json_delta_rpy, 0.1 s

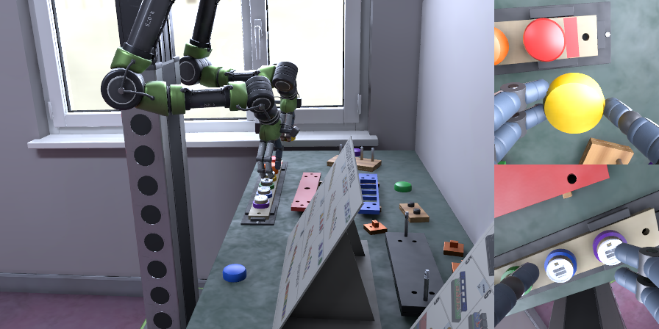R 250 -109 117, 0 0 -100, -29 -96 0, 64, tips 0 -41 146, 12 40 146, -12 40 147. L 270 253 129, -6 13 -99, 17 98 11, 44, tips 0 30 145, 12 -31 147, -12 -31 147. Base. Camera 402 -1485 557, -15 94 -29, 99 15 -5

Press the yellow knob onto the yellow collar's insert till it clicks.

{"left": {"position": {"x": -6.8, "y": -26.7, "z": -0.4}, "rotation": {"roll": -2.6, "pitch": 0.0, "yaw": -5.1}, "grip": 0.23}}
